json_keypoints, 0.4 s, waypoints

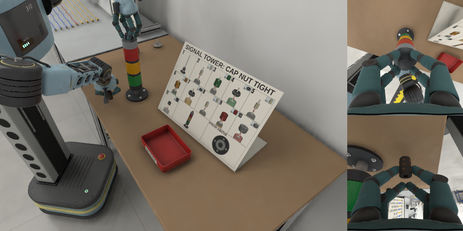R 336 47 68, -19 54 -82, -94 -33 0, 17, tips 18 -16 131, 19 17 131, -19 9 129, -19 -6 128. L 437 110 295, -1 0 -100, 88 -47 -1, 18, tips 19 17 131, 19 -17 131, -19 -17 131, -19 17 131. Base. Camera 724 -710 691, -10 71 -70, 99 14 0
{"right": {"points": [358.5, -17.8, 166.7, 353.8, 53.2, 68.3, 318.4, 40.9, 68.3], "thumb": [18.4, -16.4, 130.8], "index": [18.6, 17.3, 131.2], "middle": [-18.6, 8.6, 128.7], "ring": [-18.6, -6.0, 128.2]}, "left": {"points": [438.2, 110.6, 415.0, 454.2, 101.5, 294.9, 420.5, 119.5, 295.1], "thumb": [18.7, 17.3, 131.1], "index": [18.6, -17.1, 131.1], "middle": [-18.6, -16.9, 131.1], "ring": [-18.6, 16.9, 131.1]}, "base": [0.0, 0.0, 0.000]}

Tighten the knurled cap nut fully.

{"right": {"points": [358.4, -17.4, 188.1, 346.6, 51.4, 89.7, 324.7, 43.7, 89.7], "thumb": [18.4, -12.3, 129.8], "index": [18.6, 9.5, 128.9], "middle": [-18.6, 7.5, 128.4], "ring": [-18.6, -4.7, 127.7]}, "left": {"points": [437.8, 110.9, 414.5, 453.2, 121.0, 294.4, 420.3, 100.6, 294.7], "thumb": [18.7, 17.4, 131.1], "index": [18.6, -16.7, 131.1], "middle": [-18.6, -17.4, 131.1], "ring": [-18.6, 17.0, 130.7]}, "base": [-0.1, 0.0, 0.000]}
